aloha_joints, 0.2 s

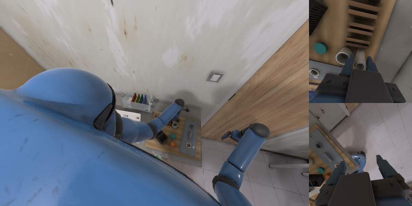R joints 4 20 92 0 -112 -4, 547 -251 216, 0 0 -100, 0 -100 0, 94. L joints -6 19 69 0 -89 121, 544 167 82, -1 0 -100, 91 42 -1, 39. Torso joints 840. Base. Head 38 55. Camera 87 44 936, 45 35 -82, 62 -79 0
[-0.104, 0.326, 1.213, 0.000, -1.545, 2.110, 0.41, 0.076, 0.351, 1.598, 0.000, -1.949, -0.076, 1.00, 0.840, 0.000, 0.000, 0.000, 0.663, 0.960]

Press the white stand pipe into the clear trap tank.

[-0.104, 0.327, 1.209, 0.000, -1.542, 2.110, 0.41, 0.076, 0.351, 1.597, 0.000, -1.949, -0.076, 1.00, 0.841, 0.000, 0.000, 0.000, 0.663, 0.960]
